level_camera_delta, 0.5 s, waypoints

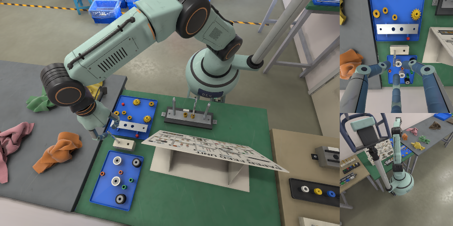R -245 525 225, 1 100 0, 76 -1 -65, 29, tips 0 -23 147, 20 11 146, -20 11 147. Base. Camera 1484, -2 88 48, 100 3 0

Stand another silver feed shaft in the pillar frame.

R494503496499500501501t500500500i500500500m500501500
